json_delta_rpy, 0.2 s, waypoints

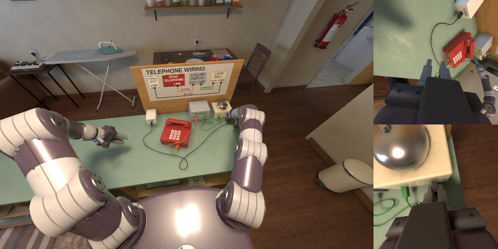R 663 -439 37, 56 0 -83, 0 -100 0, 14. L 448 286 189, 29 -50 -82, 41 -71 57, 22. Base. Camera 14 -11 775, 64 -9 -76, -14 -99 0

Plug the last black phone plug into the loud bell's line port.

{"right": {"position": {"x": 1.8, "y": 0.1, "z": -0.9}, "rotation": {"roll": 0.1, "pitch": -0.2, "yaw": -0.4}, "grip": 0.00}, "left": {"position": {"x": 1.2, "y": 0.0, "z": -0.6}, "rotation": {"roll": 0.1, "pitch": 0.1, "yaw": 0.1}}, "base": {"forward": 0.3, "left": -0.4, "turn_left": 0.0}}
